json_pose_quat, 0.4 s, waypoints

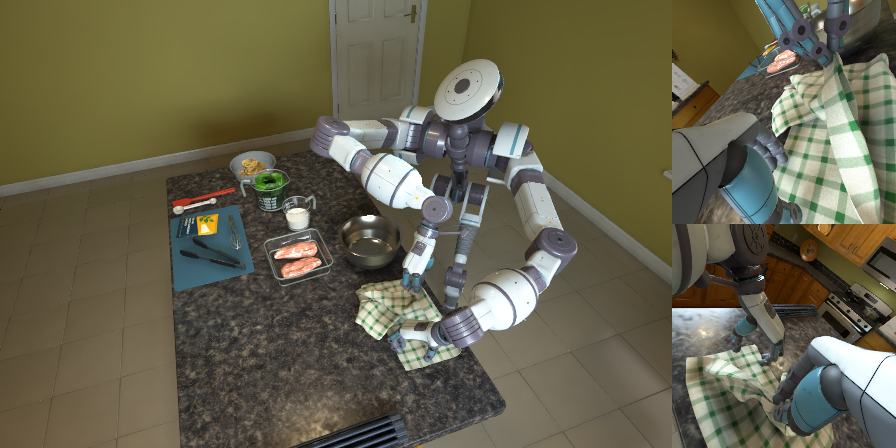R 745 55 134, -1 1 -100, 97 -25 -1, 0, tips 22 48 153, 31 65 155, 6 60 153. L 900 111 29, 0 0 -100, 6 100 0, 60, tips 21 -18 153, 30 -98 154, 6 -99 154. Camera 1636 254 1156, -67 -36 -65, -45 89 -3
{"right": {"position": [0.745, 0.055, 0.134], "rotation": [0.007, -0.790, -0.613, 0.001], "gripper": 0.000, "thumb": [0.022, 0.048, 0.153], "index": [0.031, 0.065, 0.155], "middle": [0.006, 0.060, 0.153]}, "left": {"position": [0.900, 0.111, 0.029], "rotation": [0.000, -0.028, -1.000, -0.001], "gripper": 0.060, "thumb": [0.021, -0.018, 0.153], "index": [0.030, -0.098, 0.154], "middle": [0.006, -0.099, 0.154]}}

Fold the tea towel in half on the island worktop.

{"right": {"position": [0.745, 0.054, 0.134], "thumb": [0.026, 0.084, 0.136], "index": [0.029, 0.038, 0.142], "middle": [0.007, 0.050, 0.147]}, "left": {"position": [0.900, 0.111, 0.023], "rotation": [0.002, -0.025, -1.000, -0.003], "gripper": 0.052, "thumb": [0.021, -0.025, 0.153], "index": [0.030, -0.094, 0.154], "middle": [0.006, -0.095, 0.154]}}
